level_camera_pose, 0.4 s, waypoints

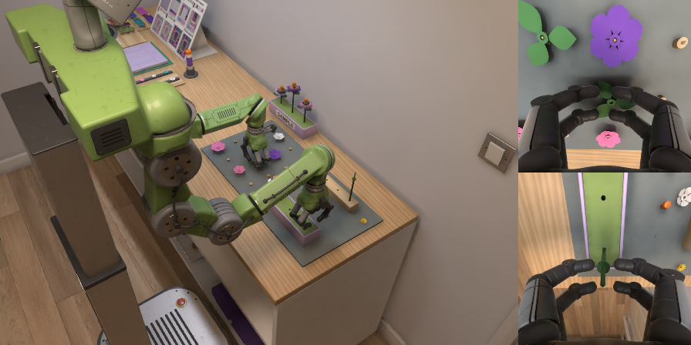R 161 1077 913, 0 100 0, 83 0 56, 24, tips 19 -20 130, 18 20 130, -18 20 131, -18 -19 131. L -9 1162 1274, 0 100 0, 55 0 -83, 14, tips 18 15 130, 18 -14 130, -18 -15 131, -18 14 131. Base. Camera 1180, 0 69 72, 100 0 0
R540769478500600500583500556024t500500500i500500500m500500500r500500500 L498791569500600500555500417014t500500500i500500500m500500500r500500500 B500500500

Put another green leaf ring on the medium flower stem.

R557767450500600500566500575023 L501771562500600500555500417000t500499499i500502499m500504498r500497498
